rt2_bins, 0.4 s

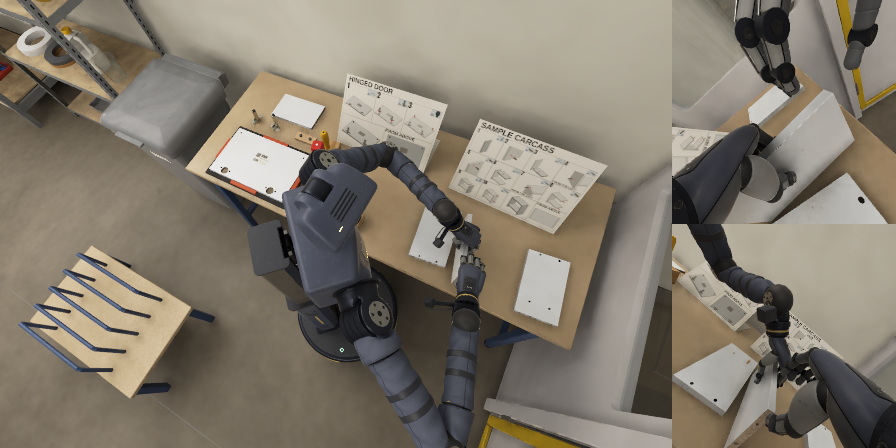R 412 -130 180, 25 38 -89, 49 75 45, 57, tips 15 11 125, 21 83 125, 4 83 125, -13 83 122, -27 86 109. L 480 -36 84, 0 0 -100, -75 67 0, 9, tips 17 -34 124, 21 -59 126, 4 -57 125, -13 -54 122, -28 -54 109. Base. Camera 62 -346 1282, 1 41 -91, 96 -27 -11

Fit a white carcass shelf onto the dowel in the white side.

0 128 128 128 128 128 128 103 128 128 128 128 128 128 128 128 128 128 128 128 128 128 128 128 128 140 128 128 128 255 128 128 128 128 128 128 128 128 128 128 128 128 128 128 128 128 128 128
